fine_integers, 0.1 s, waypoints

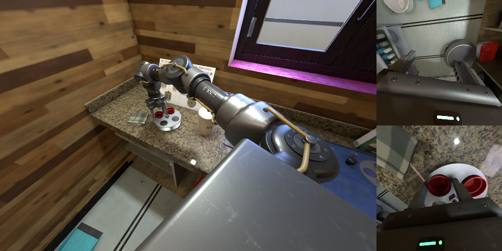R 683 -331 64, 0 1 -100, -1 -100 -1, 64. L 337 459 241, 0 0 -100, 0 -100 0, 110. Base. Head -43 47. Camera 109 -54 602, 50 -47 -73, -68 -73 0
68290,-33086,6359,-31353,104,-36,6435,33726,45875,24106,31412,-1,-5,11000,0,0,0,-7516,8188

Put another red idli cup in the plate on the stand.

68281,-33064,6441,-31424,148,-73,6441,33712,45860,24122,31413,-1,-1,11000,6,-4,0,-7354,8212
